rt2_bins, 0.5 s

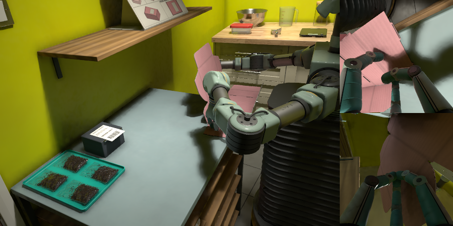R 548 -79 919, -42 90 13, -82 -44 36, 0, tips 0 -5 146, 6 2 146, -4 3 147. L 392 258 814, 2 -21 -98, -7 97 -22, 49, tips 0 -21 116, 31 -19 146, -32 -22 147. Base. Camera 87 1147 1413, 45 -75 -48, -88 -47 -8

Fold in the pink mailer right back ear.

0 130 96 122 68 145 107 168 128 128 128 128 128 128 128 128 128 126 107 146 123 127 127 168 128 128 129 128 128 128 128 128 128 128 128 128
